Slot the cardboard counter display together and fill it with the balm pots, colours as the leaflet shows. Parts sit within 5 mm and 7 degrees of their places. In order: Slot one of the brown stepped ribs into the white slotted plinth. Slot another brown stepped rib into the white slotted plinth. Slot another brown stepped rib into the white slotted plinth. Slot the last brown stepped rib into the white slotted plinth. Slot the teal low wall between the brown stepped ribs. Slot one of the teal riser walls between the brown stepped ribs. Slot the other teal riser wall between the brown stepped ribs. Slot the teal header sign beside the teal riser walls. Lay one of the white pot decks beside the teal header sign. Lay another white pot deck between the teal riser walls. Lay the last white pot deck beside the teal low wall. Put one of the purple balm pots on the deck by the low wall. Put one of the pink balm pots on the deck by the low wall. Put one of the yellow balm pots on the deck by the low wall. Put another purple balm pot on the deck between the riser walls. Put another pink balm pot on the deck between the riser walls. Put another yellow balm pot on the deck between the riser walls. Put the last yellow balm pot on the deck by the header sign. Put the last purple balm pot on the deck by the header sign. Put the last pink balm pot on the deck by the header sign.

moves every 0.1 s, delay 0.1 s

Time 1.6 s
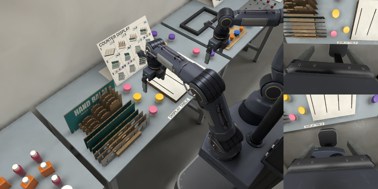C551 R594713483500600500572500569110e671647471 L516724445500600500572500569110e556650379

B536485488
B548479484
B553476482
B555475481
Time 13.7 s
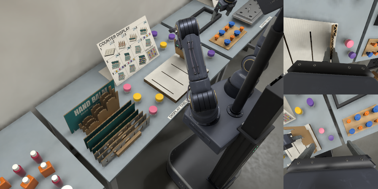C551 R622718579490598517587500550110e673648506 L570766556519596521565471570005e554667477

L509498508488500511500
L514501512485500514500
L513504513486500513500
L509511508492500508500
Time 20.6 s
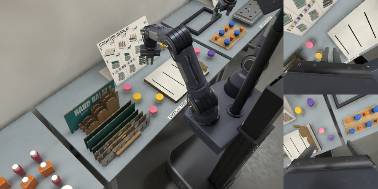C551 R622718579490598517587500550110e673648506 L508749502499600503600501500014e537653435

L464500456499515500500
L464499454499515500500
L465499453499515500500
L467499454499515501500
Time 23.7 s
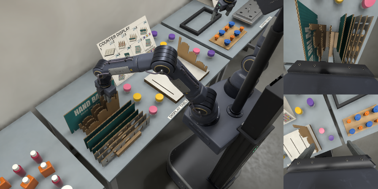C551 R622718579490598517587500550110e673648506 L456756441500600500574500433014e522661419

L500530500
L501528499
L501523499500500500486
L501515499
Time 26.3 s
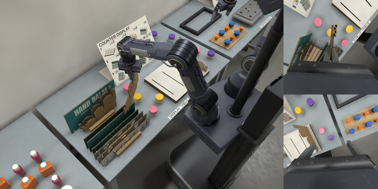C551 R622718579490598517587500550110e673648506 L493738468511599503598490481005e540650416

L542505534501481496500
L540505534501482496500
L540506536500481496500
L539507537500481495500
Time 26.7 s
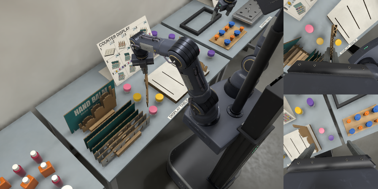C551 R622718579490598517587500550110e673648506 L510740483515599507599485507005e540650419

L538508537501481496500
L536508536501481496500
L536509537501482496500
L536510540501482496500
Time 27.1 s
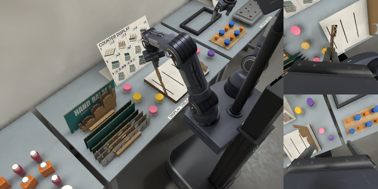C551 R622718579490598517587500550110e673648506 L525744499518598512592479533005e539650427

L535512541500482496500
L534512541500483496500e504504535
L533513542501483496500
L532514542501483497500
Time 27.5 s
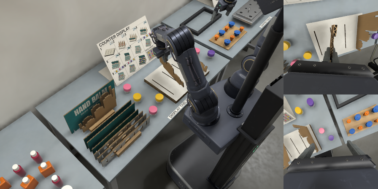C551 R622718579490598517587500550110e673648506 L539749517520597516580474555005e540652441

L532516543501483497500
L531517542501484497500
L527516535501490498500
L522514526
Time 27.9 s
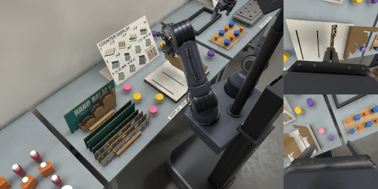C551 R622718579490598517587500550110e673648506 L552757534520596521566471570005e544656457

L512508514
L504503504
hold
hold
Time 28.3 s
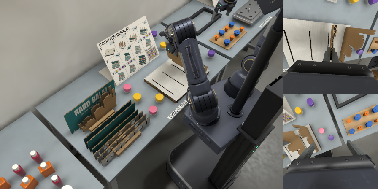C551 R622718579490598517587500550110e673648506 L555759538520596521565471570005e546658461

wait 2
L499499498
hold
L499499498
hold
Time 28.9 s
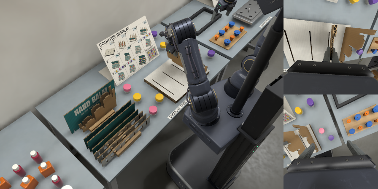C551 R622718579490598517587500550110e673648506 L555759538520596521565471570005e546658461

hold
hold
L501507499
L501514499
L501515498
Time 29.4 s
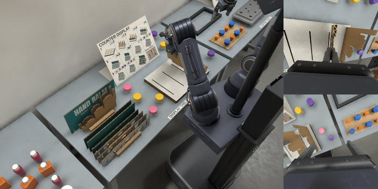C551 R622718579490598517587500550110e673648506 L555762538520596521565471570005e545659462

L500511498
L499507498
L499504497
L498502496
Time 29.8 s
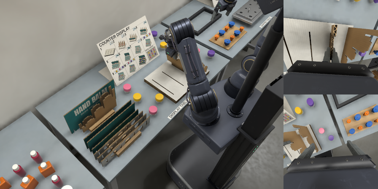C551 R622718579490598517587500550110e673648506 L555766537520596521565471570005e544660464

L498500497499500501500
L503499502494500506500
L510498509488500511500
L514500513485500514500
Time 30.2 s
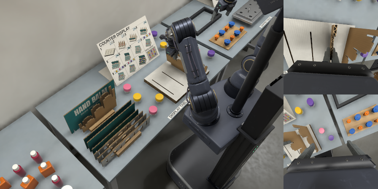C551 R622718579490598517587500550110e673648506 L556765539513598513567482572005e550660468

L514503513486500514500
L509509508492500509500
L503512502497500503500
L500509499
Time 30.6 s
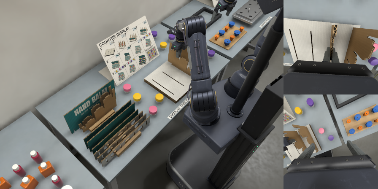C551 R622719580490598517587500550110e673648506 L560769543499600499568501573005e561665478

hold
hold
hold
hold
L500500499500500500512
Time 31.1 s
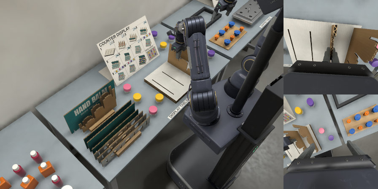C551 R622718579490598517587500550110e673648506 L560770543499600499568501573005e561666479

hold
hold
hold
L500496498
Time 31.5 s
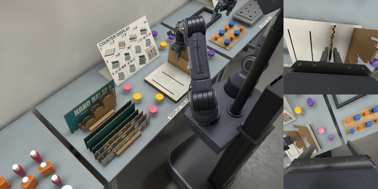C551 R622719579490598517587500550110e673648506 L560770543499600499568501573017e561666479

L500483498
L500468498
L499458499
L496457496500501500500
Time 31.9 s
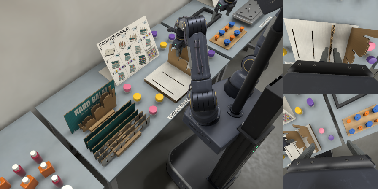C551 R622718579490598517587500550110e673648506 L560759543499600499568501573017e561662474

L486466485500506499500
L474477472500511499497
L464489463500515500500
L461496460500517500500
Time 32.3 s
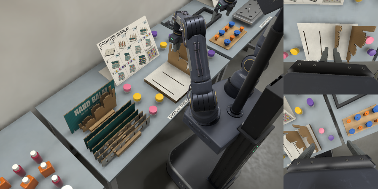C551 R622718579490598517587500550110e673648506 L550748533500600500578500563017e555655462

L460499459500517500500
L460499459500517500500
L459499458500518501500
L459499458500518501500
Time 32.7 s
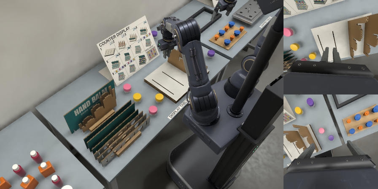C551 R622718579490598517587500550110e673648506 L533748516500600500591500541014e546652448

L460499458499517500500
L460499459499517500500
L460500459500518500500
L460500459500518500500
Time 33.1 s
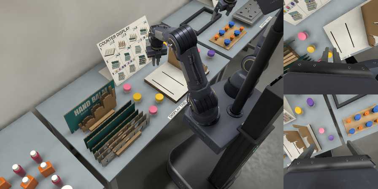C551 R622718579490598517587500550110e673648506 L517748499500600500599500517014e541650435

L460499459500517500500
L459499459500518501500
L460499459500518501500
L460499459500518500500
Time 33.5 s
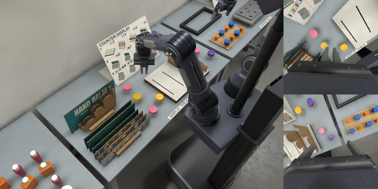C551 R622718579490598517587500550110e673648506 L500748482500600500600500491014e539651426

L461499460500517500500
L460499459499517500500
L460499459499517501500
L460499458500518501500
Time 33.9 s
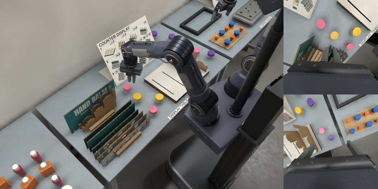C551 R622718579490598517587500550110e673648506 L483748465500600500595499467014e536652421

L461499460500518500500
L460499460500518500500
L460500460500518500500
L463500462500516501500
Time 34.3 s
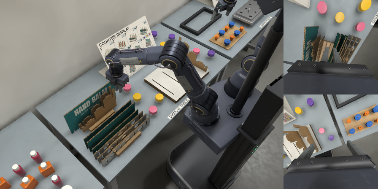C551 R622718579490598517587500550110e673648506 L467748449501600500583499445014e530655419

L471499469500513501500
L481499479500509501500
L491499489500505500500
hold
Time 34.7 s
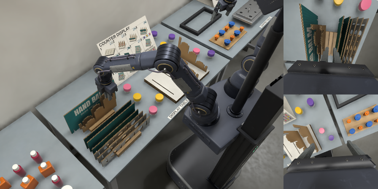C551 R622718579490598517587500550110e673648506 L457748439501600500575500434014e526658418

hold
L501499500
L499500501
L491505509
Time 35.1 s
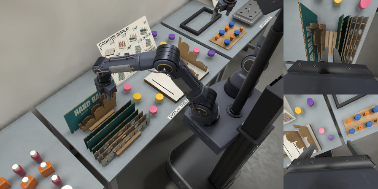C551 R622718579490598517587500550110e673648506 L457748439501600500575500433014e526658418

L483512516
L483520516
L489527510500500501500
L495531504
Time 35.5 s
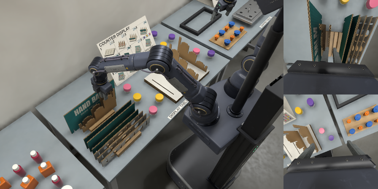C551 R622718579490598517587500550110e673648506 L451756445501600500575499433014e518664423

L499532501
L501528500
L501524500500500500486
L501514499
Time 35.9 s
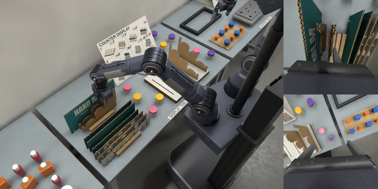C551 R622718579490598517587500550110e673648506 L450768446501600500575500433014e514668425

L501506499
hold
hold
hold
hold
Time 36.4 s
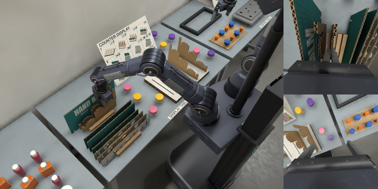C551 R622718579490598517587500550110e673648506 L450770445500600500575500433005e513669425

hold
L501487500
L501472500
L501457499
L502450499
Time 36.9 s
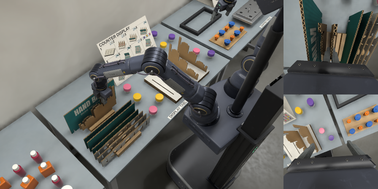C551 R622718579490598517587500550110e673648506 L450760445500600500575500433005e516666424

L504447502
L509450506500499500500
L516458511500493499500
L523468517500487497500
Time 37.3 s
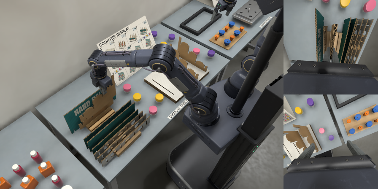C551 R622718579490598517587500550110e673648506 L453740448500600500577500436005e524659422

L530478522500483496500
L534485526500482496500
L537491528500481495500
L538494529501480495500
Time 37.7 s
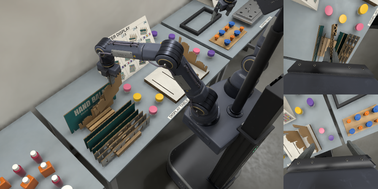C551 R622718579490598517587500550110e673648506 L466733459506600501591495458005e530655422

L538496528501480496500
L538497528501480496500
L537500528500481495500
L536502528500481495500
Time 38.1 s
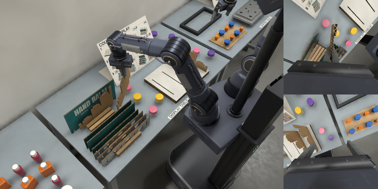C551 R622718579490598517587500550110e673648506 L481732471511599504598490485005e535652422

L536505528500480495500
L536506527501480496500
L536507527501481496500
L535508527501481496500
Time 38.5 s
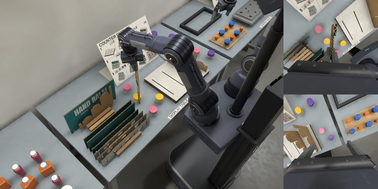C551 R622718579490598517587500550110e673648506 L496735483515598508598484513005e538651423

L535510528500480495500
L535513528500480495500e505498512
L537516529501480496500
L540519531501480496500
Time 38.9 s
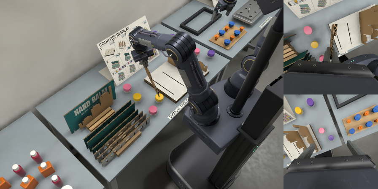C551 R622718579490598517587500550110e673648506 L511741495518597513589478540005e539650428

L541522532501481496500
L541525532500481495500
L539526532500480495500
L538526532501481496500
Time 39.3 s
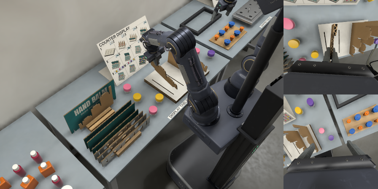C551 R622718579490598517587500550110e673648506 L527751509520596519573473563005e540651437

L532523528501488498500
L525518523
L515511514
hold
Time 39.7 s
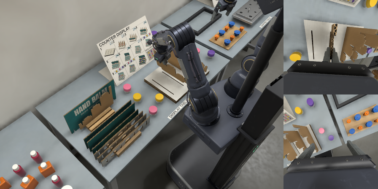C551 R622718579490598517587500550110e673648506 L538759519520596521565471570005e541653447

hold
hold
L500507499
L500514500
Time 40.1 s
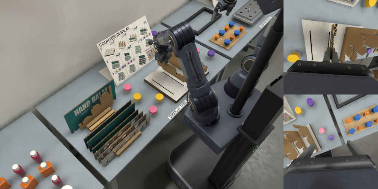C551 R622718579490598517587500550110e673648506 L538760519520596522565471570005e541654448

L500515499
L500510498
L500506498
L500504498
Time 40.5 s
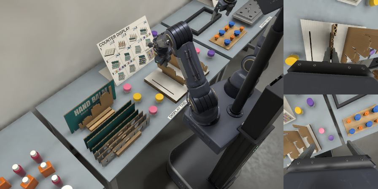C551 R622718579490598517587500550110e673648506 L538765519520596521565471570005e540655450

L498502497
L498501497499500501500
L503499502494500506500
L510498509488500512500
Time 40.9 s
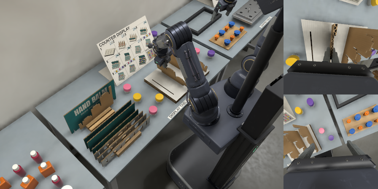C551 R622718579490598517587500550110e673648506 L538766519517597519566475571005e541655452

L513500513485500515500
L513504513486500514500
L509509508491500508500
L504512502
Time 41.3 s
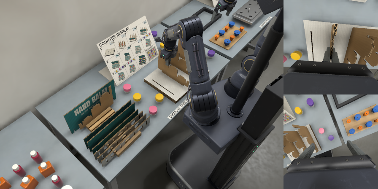C551 R622719580490598517587500550110e673648506 L543767524499600499568501573005e555657466

L500509499
hold
hold
hold
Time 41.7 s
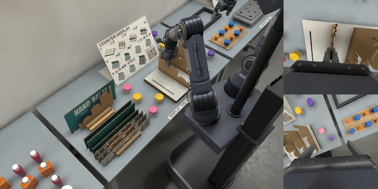C551 R622718579490598517587500550110e673648506 L543769524499600500568501573005e555658467

L500500499500500500512
hold
hold
hold
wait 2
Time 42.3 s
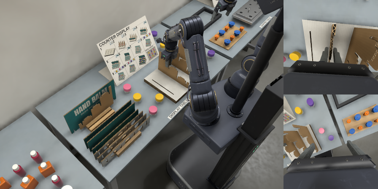C551 R622718579490598517587500550110e673648506 L543770524499600499568501573017e555658467

L500497499
L500484499
L500469499
L500459498
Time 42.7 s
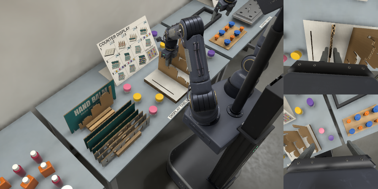C551 R622718579490598517587500550110e673648506 L543764524499600500568501573017e555656464

L498457496500501500500
L489464489500506500500
L478477480500511500497
L469489471500515500500
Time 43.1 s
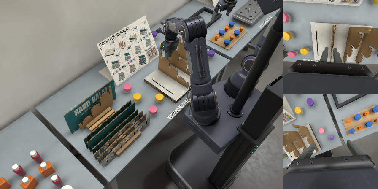C551 R622718579490598517587500550110e673648506 L538749520499600500574501567017e553651454

L463496466500518500500
L460499464500519500500
L460499464500519500500
L461499464499519500500
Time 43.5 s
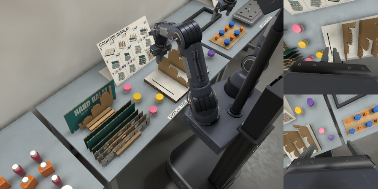C551 R622718579490598517587500550110e673648506 L523748506499600501589500546014e546650442

L461499464499520500500
L461499465500520500500
L460499465500519500500
L461499464500519500500
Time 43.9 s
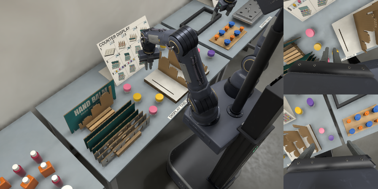C551 R622718579490598517587500550110e673648506 L506748492500600500598500520014e541650433

L461499465500520501500
L461499465500520501500
L461499465500519500500
L460500464500519500500
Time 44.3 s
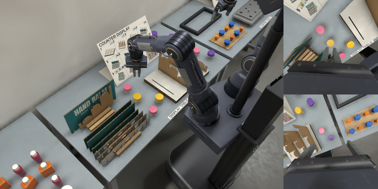C551 R622718579490598517587500550110e673648506 L490748477500600500600500492014e537651427

L461500464500519500500
L462499465500520501500
L461499465500520501500
L460499465500520501500
